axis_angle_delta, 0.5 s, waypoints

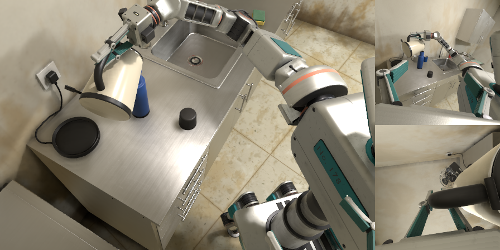R 642 -444 440, 82 55 -15, -8 -16 -98, 22. L 329 85 487, 10 -98 -14, -99 -11 5, 144. Camera 581 158 990, -17 -52 -84, -96 27 2

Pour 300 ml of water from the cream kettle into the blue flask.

right position: -0.4 -0.3 0.7; rotation: 0.87 -0.50 0.03 1.5; gripper: 0.0
left position: -0.1 0.1 0.0; rotation: -0.59 -0.77 0.26 0.1
